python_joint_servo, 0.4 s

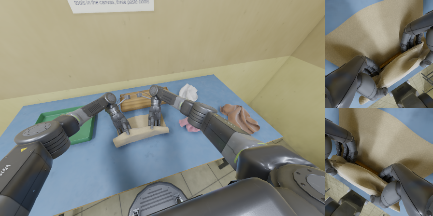R joints 63 9 -65 41 93 -109 40, 417 -58 54, -96 25 -14, 18 14 -97, 36, tips 16 16 125, 21 69 126, 4 66 126, -12 66 122, -28 61 109. L joints 72 12 -92 42 118 -100 38, 416 63 54, -96 -26 -14, -18 14 97, 37, tips 16 -15 125, 21 -69 126, 3 -66 126, -13 -65 121, -28 -61 109. Torso joints 310. Base. Camera 85 -22 600, 64 -19 -74, -27 -96 1
right.servo_j([1.098, 0.163, -1.127, 0.711, 1.619, -1.910, 0.698])
right.gripper.move(0.036)
right.move_thumb(0.016, 0.016, 0.125)
right.move_index(0.021, 0.069, 0.126)
right.move_middle(0.004, 0.066, 0.126)
right.move_ring(-0.012, 0.066, 0.122)
right.move_little(-0.028, 0.061, 0.109)
left.servo_j([1.258, 0.215, -1.614, 0.730, 2.067, -1.738, 0.660])
left.gripper.move(0.037)
left.move_thumb(0.016, -0.015, 0.125)
left.move_index(0.021, -0.069, 0.126)
left.move_middle(0.003, -0.066, 0.126)
left.move_ring(-0.013, -0.065, 0.121)
left.move_little(-0.028, -0.061, 0.109)
torso.move(0.310)
base.move(0.000, 0.000, 0.000)

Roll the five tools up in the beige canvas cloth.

right.servo_j([1.115, 0.221, -1.183, 0.827, 1.639, -1.817, 0.721])
right.gripper.move(0.022)
right.move_thumb(0.016, 0.039, 0.121)
right.move_index(0.021, 0.057, 0.123)
right.move_middle(0.004, 0.059, 0.123)
right.move_ring(-0.012, 0.063, 0.121)
left.servo_j([1.280, 0.266, -1.611, 0.841, 2.024, -1.643, 0.681])
left.gripper.move(0.023)
left.move_thumb(0.016, -0.033, 0.122)
left.move_index(0.021, -0.058, 0.123)
left.move_middle(0.004, -0.061, 0.124)
left.move_ring(-0.012, -0.063, 0.122)
left.move_little(-0.028, -0.062, 0.109)
